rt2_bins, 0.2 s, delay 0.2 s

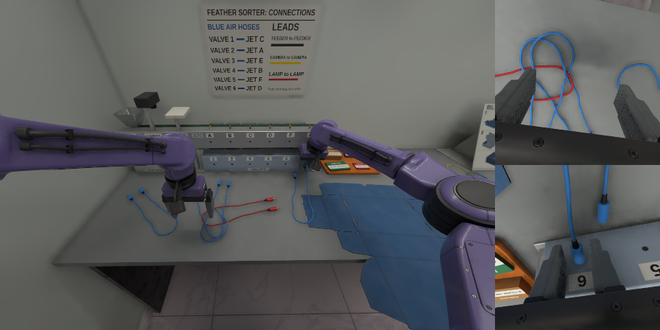R 705 -251 62, 38 0 -93, 0 100 0, 30. L 432 158 98, 0 0 -100, -1 100 0, 94. Base. Head 0 38. Camera 137 0 504, 79 0 -62, 0 -100 0

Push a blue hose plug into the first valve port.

0 111 126 144 128 128 128 172 128 128 128 128 128 128 0 128 128 128 128 128
